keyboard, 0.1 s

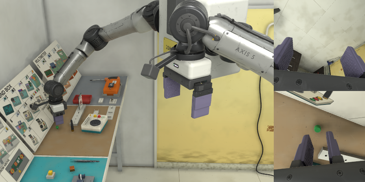R -408 801 1383, 0 100 0, -45 0 89, 28. L 98 316 619, 0 100 0, -46 0 89, 94. Base. Camera 847, -1 42 91, 100 2 0

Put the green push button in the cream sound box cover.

R> a1 f7
